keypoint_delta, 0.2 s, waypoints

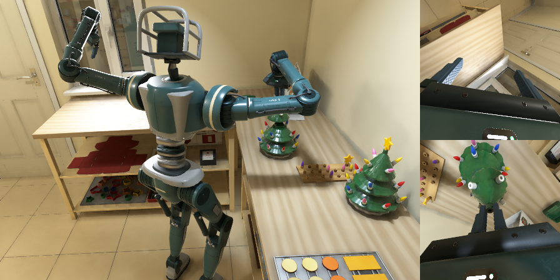R 322 541 1294, 12 98 13, -75 0 66, 15. L -663 296 1490, -51 77 39, -66 -64 40, 110. Base. Camera 835, -2 51 86, 100 5 0

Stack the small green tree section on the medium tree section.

R506500477489500508511500488 L500501500 B500500501
